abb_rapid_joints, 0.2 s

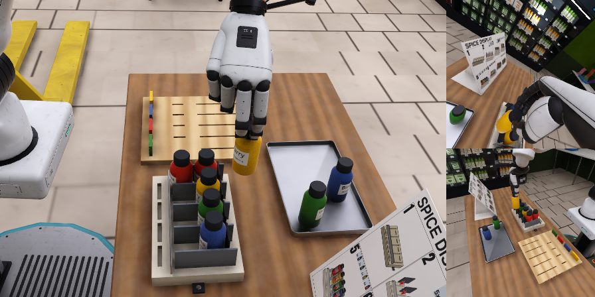R joints 1 17 85 -68 100 70, 620 -147 1119, 1 -1 -100, -9 -100 1, 24, tips 21 44 176, 34 91 178, 8 86 176, -15 61 79, -31 60 72. Torso joints 505. Base. Camera 534 -839 1644, 5 76 -65, 100 -1 6
MoveAbsJ [1.2,16.6,84.9,-68.3,99.8,70.0], vmax, fine, tool0;
g_MoveTo 23.8;
Set_thumb [20.8,43.6,175.9];
Set_index [34.0,91.5,178.1];
Set_middle [8.3,85.8,176.5];
Set_ring [-14.7,61.0,79.5];
Set_little [-31.2,59.5,72.0];
Set_torso [505.0];
Set_base [0.0,0.0,0.0];

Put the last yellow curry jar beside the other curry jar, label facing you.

MoveAbsJ [1.3,15.0,86.9,-70.6,108.1,73.0], vmax, fine, tool0;
g_MoveTo 9.1;
Set_thumb [25.3,68.6,167.8];
Set_index [30.8,74.2,172.4];
Set_middle [8.3,79.8,174.3];
Set_ring [-15.1,61.5,79.2];
Set_little [-30.5,59.5,71.9];
